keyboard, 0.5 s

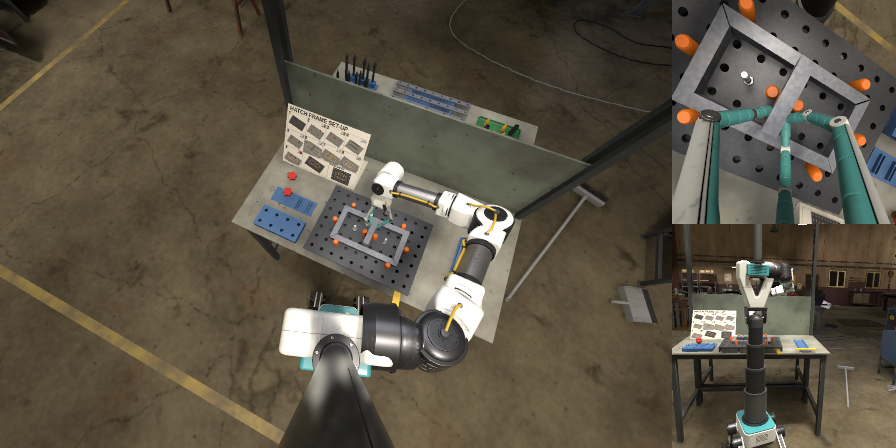R 156 1114 427, -14 94 -30, -90 1 43, 14, tips 0 -26 198, 4 6 196, -5 6 196. Base. Camera 2043, 0 93 36, 100 0 0

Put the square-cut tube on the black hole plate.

> d1 f10 w2 i2 l1 z22 thumb 0 0 -1 index 1 0 1
